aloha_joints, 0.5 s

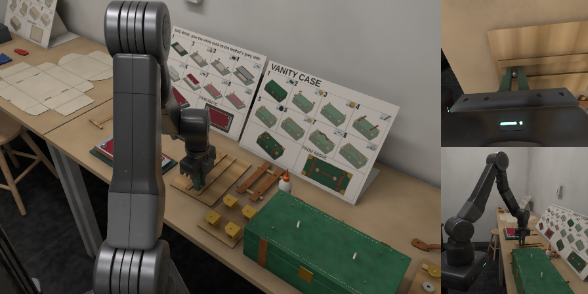R joints -57 41 103 0 36 121, 342 314 21, 0 0 -100, 90 44 0, 12. Torso joints 426. Base. Camera 8 -428 834, 37 68 -64, 88 -48 0
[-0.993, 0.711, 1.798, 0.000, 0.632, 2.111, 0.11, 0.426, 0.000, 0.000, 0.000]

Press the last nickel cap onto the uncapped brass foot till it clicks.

[-1.050, 0.655, 1.741, 0.000, 0.745, 2.168, 0.00, 0.425, 0.000, 0.000, 0.000]
